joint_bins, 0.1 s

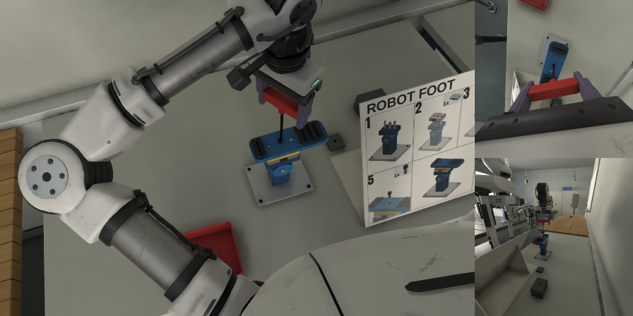R joints -25 104 64 117 -115 -106 159, 546 -227 278, 0 0 -100, 98 21 0, 75. Torso joints 605. Base. Camera 246 33 785, 45 -23 -86, -57 -82 -8

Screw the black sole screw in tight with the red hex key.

124 136 131 128 124 135 95 152 128 128 128 128
